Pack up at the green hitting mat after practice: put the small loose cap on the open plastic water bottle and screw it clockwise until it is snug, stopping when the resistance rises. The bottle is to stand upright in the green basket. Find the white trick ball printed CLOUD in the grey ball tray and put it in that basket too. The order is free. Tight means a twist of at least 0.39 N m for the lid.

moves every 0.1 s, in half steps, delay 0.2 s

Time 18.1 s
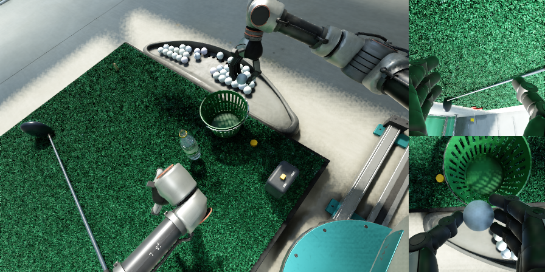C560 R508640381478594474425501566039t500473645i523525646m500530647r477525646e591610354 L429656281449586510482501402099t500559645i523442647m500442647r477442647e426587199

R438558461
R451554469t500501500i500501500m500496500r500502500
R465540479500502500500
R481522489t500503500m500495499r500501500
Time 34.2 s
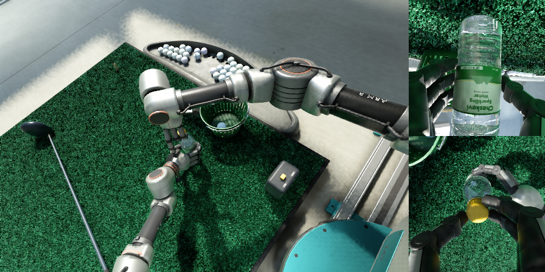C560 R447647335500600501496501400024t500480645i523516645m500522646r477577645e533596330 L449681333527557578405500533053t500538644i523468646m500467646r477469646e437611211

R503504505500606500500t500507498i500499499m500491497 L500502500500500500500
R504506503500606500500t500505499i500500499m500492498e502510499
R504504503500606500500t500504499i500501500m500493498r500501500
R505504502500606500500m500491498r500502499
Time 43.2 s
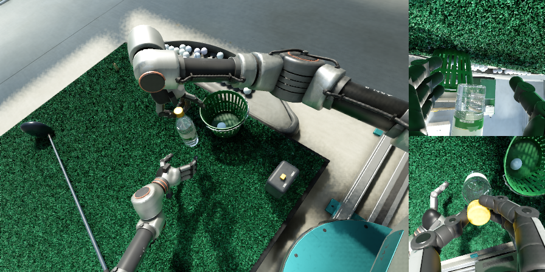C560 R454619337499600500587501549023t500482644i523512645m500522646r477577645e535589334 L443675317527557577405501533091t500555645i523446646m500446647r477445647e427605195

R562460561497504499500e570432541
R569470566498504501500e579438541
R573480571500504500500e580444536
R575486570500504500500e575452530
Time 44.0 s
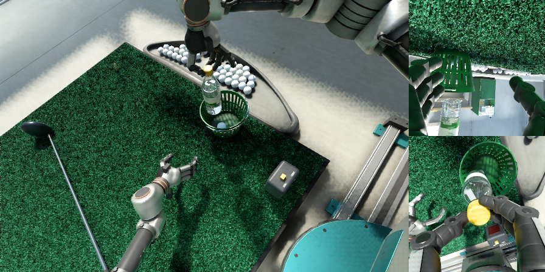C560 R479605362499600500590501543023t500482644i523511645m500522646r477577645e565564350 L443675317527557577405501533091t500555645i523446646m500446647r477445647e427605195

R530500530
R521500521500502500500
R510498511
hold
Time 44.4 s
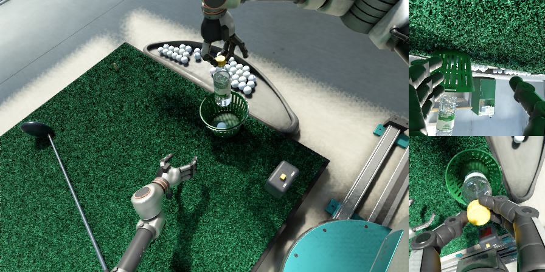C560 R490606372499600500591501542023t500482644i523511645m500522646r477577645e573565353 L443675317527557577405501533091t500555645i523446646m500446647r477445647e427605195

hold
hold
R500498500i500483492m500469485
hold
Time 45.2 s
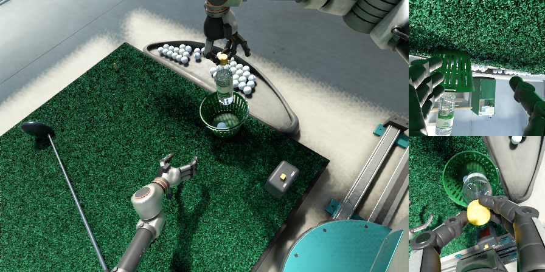C560 R491606373499600500591501541023t500482644i523511645m500522646r477577645e574565353 L443675317527557577405501533091t500555645i523446646m500446647r477445647e427605195

hold
R499508498501500497500
R498522496
R498538496499500498500
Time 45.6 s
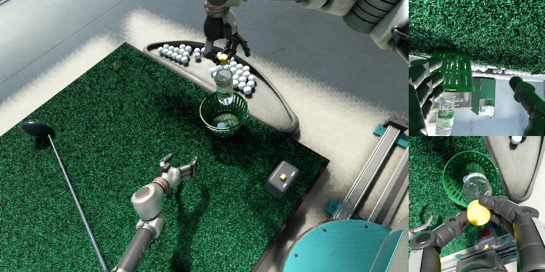C560 R491606373499600500591501541023t500482644i523511645m500522646r477577645e574565353 L443675317527557577405501533091t500555645i523446646m500446647r477445647e427605195

R498548496499500498500
R496562497
R496574497501500497500e497530504
R497586499e497532504
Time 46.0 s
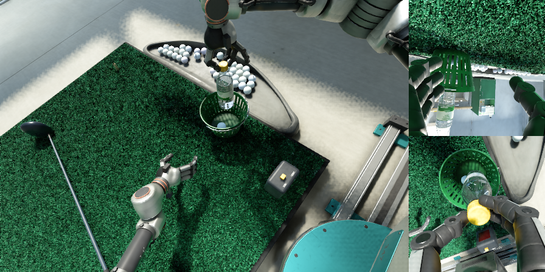C560 R491615373501600499591499541023t500482644i523511645m500522646r477577645e574569354 L443675317527557577405501533091t500555645i523446646m500446647r477445647e427605195

R499588498499500498500e499536503
R499580498
R498566496
R499550498
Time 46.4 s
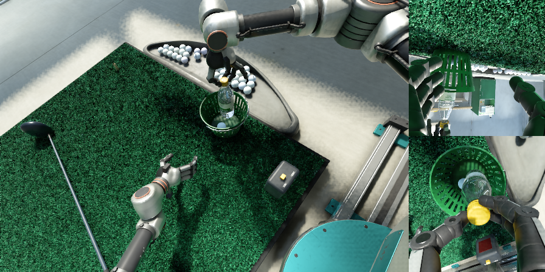C560 R491633373503600499591498541023t500482644i523511645m500522646r477577645e573577354 L443675317527557577405501533091t500555645i523446646m500446647r477445647e427605195

R502538499
R500524500
R500512500t500529485i500484493m500469484
hold
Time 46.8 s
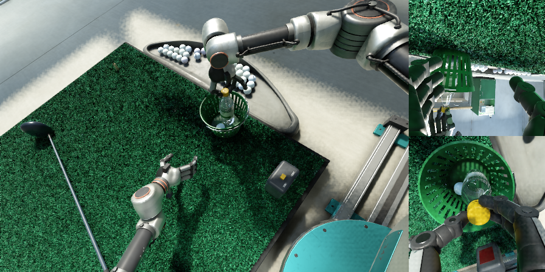C560 R490646372503600499591498541023t500482644i523511645m500522646r477577645e573583355 L443675317527557577405501533091t500555645i523446646m500446647r477445647e427605195

R500498500
hold
hold
R500502500t500515494i500492497m500483494
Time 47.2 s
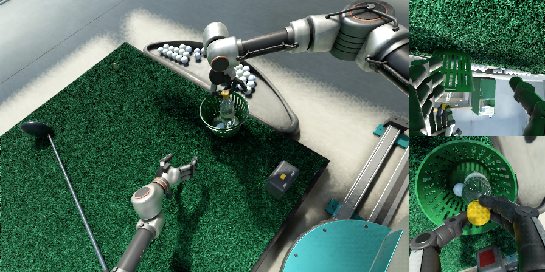C560 R490648372503600499591498541023t500482644i523512645m500522646r477577645e573584355 L443675317527557577405501533091t500555645i523446646m500446647r477445647e427605195

Rt500500499i500499500m500499500
Rt500499500i500501500m500501500
Rt500499500i500501500m500501500
Rt500499500i500502500m500502500
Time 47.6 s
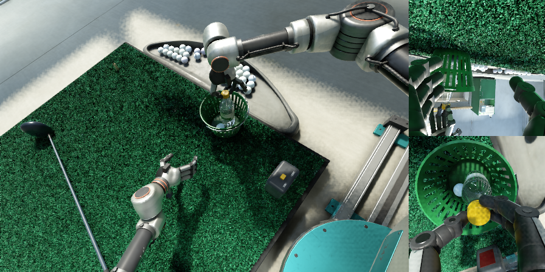C560 R490648372503600499591498541025t500481644i523512646m500523646r477577645e573584355 L443675317527557577405501533091t500555645i523446646m500446647r477445647e427605195

Rt500498500i500503500m500502500
R500500500t500491500i500515500m500509500r500510495
Rt500488500i500518500m500510500r500516491
Rt500490500i500513500m500506500r500516491
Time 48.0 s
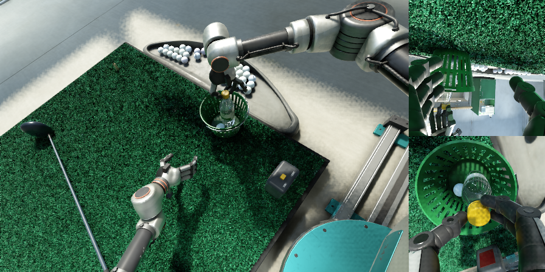C560 R490648372503600499591498541030t500478644i523514646m500526646r477577645e573584355 L443675317527557577405501533091t500555645i523446646m500446647r477445647e427605195

Rt500495500m500501500r500513491
R500490500t500495500i500505500m500502500r500511492
R501474497t500491501i500509501m500507501
R506454495m500506501r500505496
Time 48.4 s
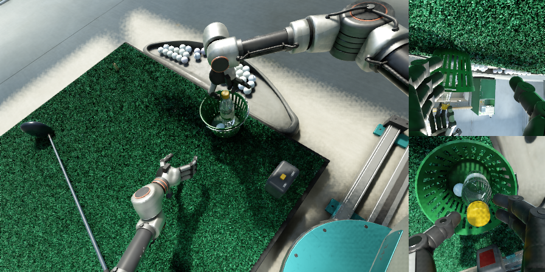C560 R490648372503600499591498541048t500468644i523530646m500533646r477594636e573584355 L443675317527557577405501533091t500555645i523446646m500446647r477445647e427605195

R511438490m500504500e513464503
R518432482t500497500r500501499
R528432475
R536436469
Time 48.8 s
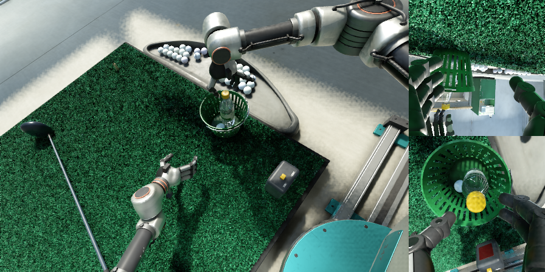C560 R492639371502600499591498541060t500461645i523538647m500539647r477602630e575580355 L443675317527557577405501533091t500555645i523446646m500446647r477445647e427605195

R538434463r500502498
R534444465
R526458471
R515474481
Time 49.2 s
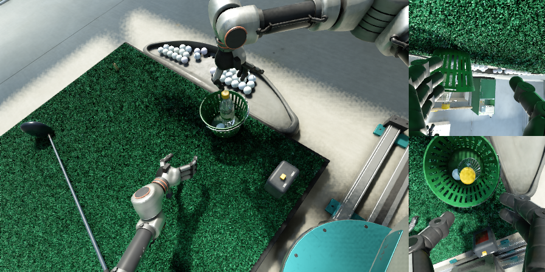C560 R499624364502600500591498541062t500460645i523539647m500539647r477600631e583573356 L443675317527557577405501533091t500555645i523446646m500446647r477445647e427605195

R507490492
hold
hold
hold
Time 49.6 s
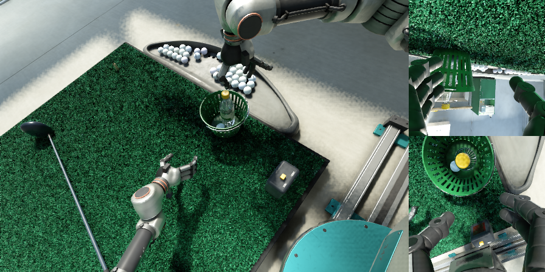C560 R503618360502600500591498541062t500459645i523539647m500539647r477601631e586571356 L443675317527557577405501533091t500555645i523446646m500446647r477445647e427605195

hold
hold
hold
hold
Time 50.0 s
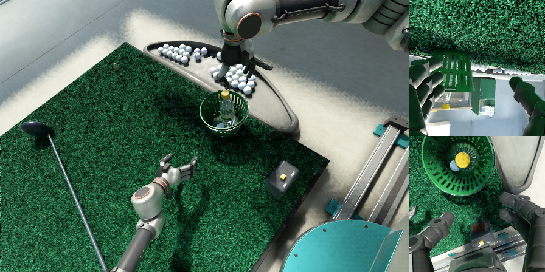C560 R503618360503600499591498541062t500459645i523539647m500539647r477601631e586571356 L443675317527557577405501533091t500555645i523446646m500446647r477445647e427605195

hold
hold
hold
hold
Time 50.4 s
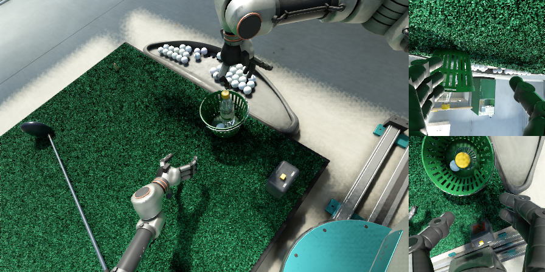C560 R503618360503600499591498541062t500459645i523539647m500539647r477601631e586571356 L443675317527557577405501533091t500555645i523446646m500446647r477445647e427605195

done
